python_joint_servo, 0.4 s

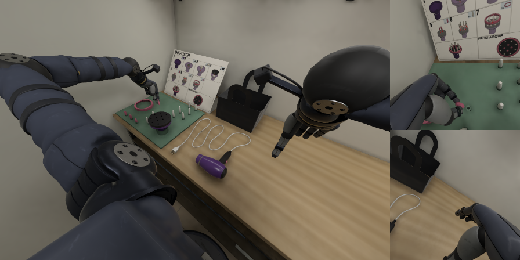R joints 113 7 -84 107 -102 98 -82, 434 76 235, 0 0 -100, 100 0 0, 96, tips 15 -12 123, 21 106 124, 4 106 125, -13 107 122, -28 104 102. L joints 41 113 -60 88 104 -45 31, 363 688 103, 5 -23 -97, -68 -72 14, 0, tips 15 -36 125, 16 -57 126, 7 -45 63, -10 -43 56, -22 -41 51. Torso joints 582. Base. Head 49 44. Camera 103 62 497, 47 54 -70, 76 -65 0
right.servo_j([1.973, 0.125, -1.464, 1.864, -1.782, 1.711, -1.430])
right.gripper.move(0.096)
right.move_thumb(0.015, -0.012, 0.123)
right.move_index(0.021, 0.106, 0.124)
right.move_middle(0.004, 0.106, 0.125)
right.move_ring(-0.013, 0.107, 0.122)
right.move_little(-0.028, 0.104, 0.102)
left.servo_j([0.724, 1.980, -1.042, 1.540, 1.812, -0.787, 0.540])
left.gripper.move(0.000)
left.move_thumb(0.015, -0.036, 0.125)
left.move_index(0.016, -0.057, 0.126)
left.move_middle(0.007, -0.045, 0.063)
left.move_ring(-0.010, -0.043, 0.056)
left.move_little(-0.022, -0.041, 0.051)
torso.move(0.582)
base.move(0.000, 0.000, 0.000)
head.move(0.859, 0.774)

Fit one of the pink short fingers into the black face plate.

left.servo_j([0.721, 2.066, -0.971, 1.651, 1.762, -0.827, 0.587])
left.move_thumb(0.016, -0.045, 0.122)
left.move_index(0.017, -0.047, 0.123)
left.move_little(-0.021, -0.041, 0.052)
